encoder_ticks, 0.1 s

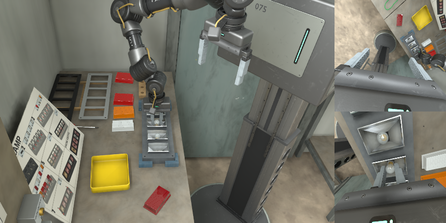R joints 35 64 -98 118 -41 -42 76, 206 -367 56, -3 3 -100, 76 -65 -4, 23. L joints 137 -4 -97 118 -55 36 -139, 314 -39 541, 0 0 -100, 0 -100 0, 110. Torso joints 945. Base. Camera 890 315 967, -55 -51 -66, -71 70 6
2448,2773,927,3390,1586,1568,2911,23,3611,1999,943,3393,1425,2452,467,110,945,0,0,2048

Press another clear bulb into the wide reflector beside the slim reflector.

2440,2768,927,3373,1599,1574,2897,16,3611,1997,943,3392,1424,2453,467,110,945,0,0,2048
